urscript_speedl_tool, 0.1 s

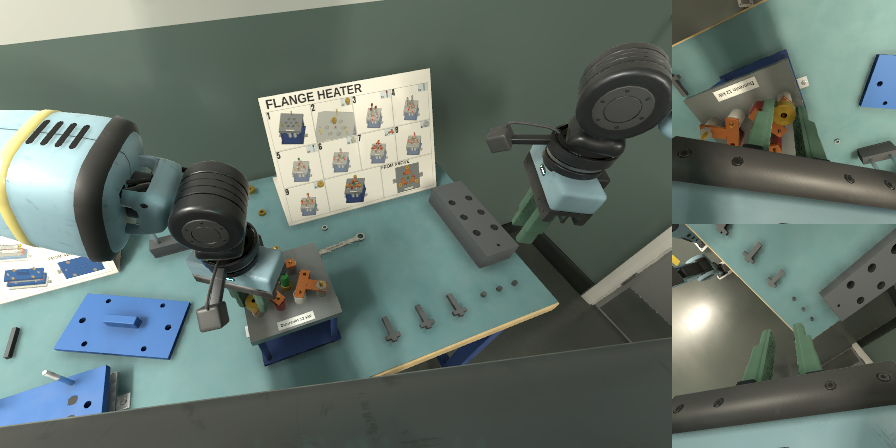R 278 361 294, 1 100 0, 17 0 99, 23. L -125 443 217, 0 100 0, -97 0 24, 23. Base. Head -7 50. Camera 613, 0 77 64, 100 0 0

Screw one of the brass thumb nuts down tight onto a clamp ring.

speedl(in_tool([0.000, 0.000, 0.000, 0.00, 0.00, 0.00]), a=5) # right
rq_move(202) # right
speedl(in_tool([0.000, 0.000, 0.000, -0.01, 0.00, 2.08]), a=5) # left
rq_move(255) # left
set_base([0.000, 0.000, 0.00])
set_head([0.00, 0.00])
